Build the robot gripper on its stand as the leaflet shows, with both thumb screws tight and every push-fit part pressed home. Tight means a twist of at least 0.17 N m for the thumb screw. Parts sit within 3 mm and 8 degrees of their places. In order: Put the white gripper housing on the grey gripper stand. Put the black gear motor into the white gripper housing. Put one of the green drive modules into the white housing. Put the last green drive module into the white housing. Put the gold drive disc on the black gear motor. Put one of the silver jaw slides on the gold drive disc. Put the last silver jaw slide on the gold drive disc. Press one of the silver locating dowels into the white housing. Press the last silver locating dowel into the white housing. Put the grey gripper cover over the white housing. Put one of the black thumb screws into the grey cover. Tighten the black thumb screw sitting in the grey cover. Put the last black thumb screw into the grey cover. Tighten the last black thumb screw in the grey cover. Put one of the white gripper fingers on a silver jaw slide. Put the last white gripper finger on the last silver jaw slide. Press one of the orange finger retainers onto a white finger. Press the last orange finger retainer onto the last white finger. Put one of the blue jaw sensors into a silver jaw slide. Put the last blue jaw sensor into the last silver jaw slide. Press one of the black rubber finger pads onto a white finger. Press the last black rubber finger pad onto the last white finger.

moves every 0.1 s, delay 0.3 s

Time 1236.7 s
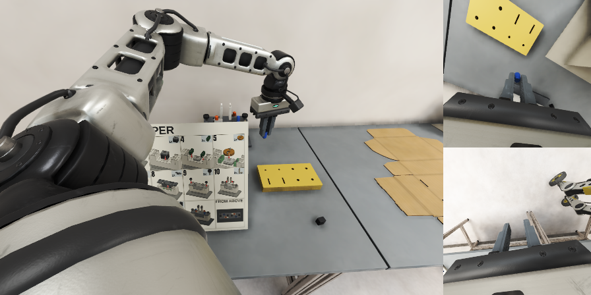C542 R647571207500600500401500485028e601523152 L536588369500600500407500464013e471517347 E552541

L457474539500473501500e483500497
L457476539501474501500
L457480539501474501500
L459490536500475501500
L464503532500477500500
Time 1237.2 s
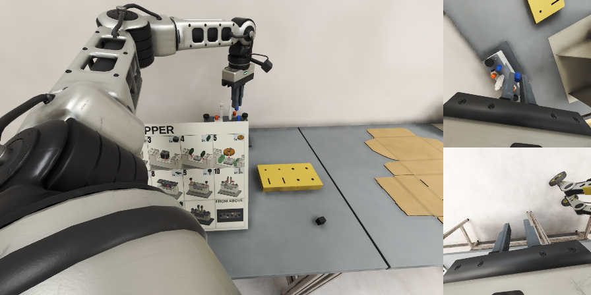C542 R647570207500600500401500485028e601523152 L513573390500600499440500420013e457517346 E552541

L474520524501484500500
L485535514501491501500
L494542506501496501500
L498542502
L500532500
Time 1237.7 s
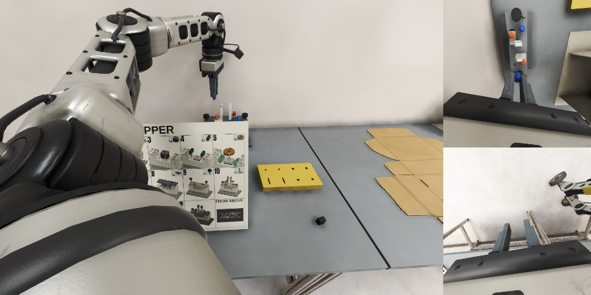C542 R647570207500600500401500485028e601523152 L494575407500600500476500403013e456519346 E552541

L501521500
L501510500
hold
L500500500
hold
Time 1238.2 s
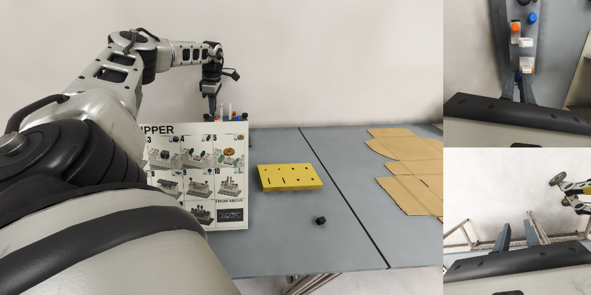C542 R647570207500600500401500485028e601523152 L493592408499600500478500402013e456525347 E552541

hold
L500501500
L501503500499501499500
L501503500
L500502500
hold
L499501500
L500501500
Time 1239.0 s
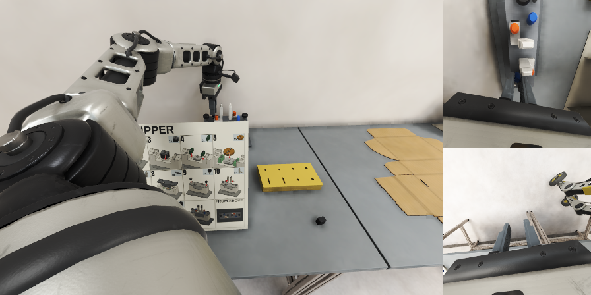C542 R647570207500600500401500485028e601523152 L494593408501600499477500403013e457526347 E552541

hold
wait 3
L500501500500501500500
L500502500
L500503500
L500506500
